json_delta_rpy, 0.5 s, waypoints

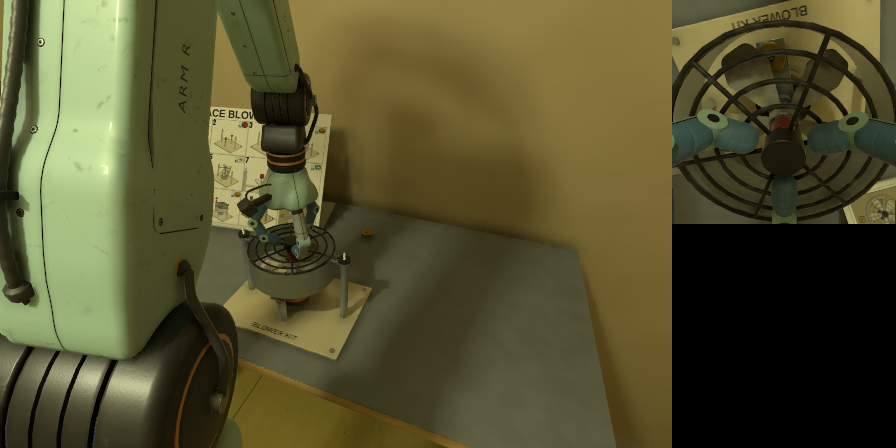R 361 100 139, -1 1 -100, 66 75 0, 36, tips 0 -27 132, 22 13 132, -22 13 132. Base. Camera -113 -190 526, 78 34 -53, 39 -92 0

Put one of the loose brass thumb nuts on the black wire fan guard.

{"arm": {"position": {"x": 2.0, "y": -0.5, "z": 9.1}, "rotation": {"roll": 0.0, "pitch": 0.0, "yaw": 0.5}, "grip": 0.28, "thumb": {"thumb_x": 0.0, "thumb_y": -1.0, "thumb_z": 0.8}, "index": {"index_x": 2.1, "index_y": 1.7, "index_z": 0.2}, "middle": {"middle_x": -2.2, "middle_y": 1.5, "middle_z": 0.9}}, "base": {"forward": 0.1, "left": 0.0, "turn_left": 0.0}}
